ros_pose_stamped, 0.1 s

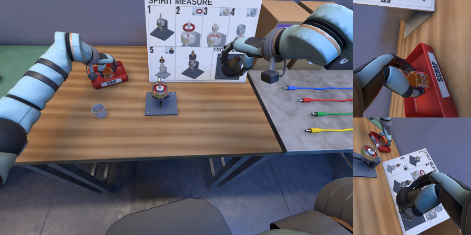R 462 -270 189, 28 -3 -96, 88 39 25, 44, tips 12 10 104, 18 66 105, 3 67 106. L 717 118 31, 27 21 -94, -61 79 0, 38, tips 12 -13 105, 18 -63 105, 3 -64 105. Base. Camera 148 -21 453, 55 -17 -82, -24 -97 4
right_pose: {position: {x: 0.4618, y: -0.2696, z: 0.1890}, orientation: {x: 0.547, y: 0.825, z: 0.068, w: 0.127}}
right_gripper: {position: 0.0439}
right_thumb: {thumb_x: 0.0118, thumb_y: 0.0101, thumb_z: 0.1044}
right_index: {index_x: 0.0177, index_y: 0.0664, index_z: 0.1053}
right_middle: {middle_x: 0.0033, middle_y: 0.0669, middle_z: 0.1056}
left_pose: {position: {x: 0.7170, y: 0.1179, z: 0.0315}, orientation: {x: -0.318, y: 0.932, z: 0.058, w: 0.166}}
left_gripper: {position: 0.0383}
left_thumb: {thumb_x: 0.0123, thumb_y: -0.0130, thumb_z: 0.1045}
left_index: {index_x: 0.0177, index_y: -0.0633, index_z: 0.1052}
left_middle: {middle_x: 0.0034, middle_y: -0.0644, middle_z: 0.1051}
base: {forward: 0.0000, left: 0.0000, turn_left: 0.000}

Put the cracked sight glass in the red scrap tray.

right_pose: {position: {x: 0.4619, y: -0.2697, z: 0.1891}, orientation: {x: 0.547, y: 0.825, z: 0.068, w: 0.127}}
right_gripper: {position: 0.0291}
right_thumb: {thumb_x: 0.0132, thumb_y: 0.0421, thumb_z: 0.0954}
right_index: {index_x: 0.0174, index_y: 0.0457, index_z: 0.1005}
right_middle: {middle_x: 0.0040, middle_y: 0.0531, middle_z: 0.1023}
left_pose: {position: {x: 0.7171, y: 0.1180, z: 0.0310}, orientation: {x: -0.318, y: 0.932, z: 0.057, w: 0.166}}
left_gripper: {position: 0.0397}
left_thumb: {thumb_x: 0.0124, thumb_y: -0.0124, thumb_z: 0.1044}
left_index: {index_x: 0.0177, index_y: -0.0643, index_z: 0.1053}
left_middle: {middle_x: 0.0035, middle_y: -0.0652, middle_z: 0.1050}
base: {forward: 0.0000, left: 0.0001, turn_left: 0.000}
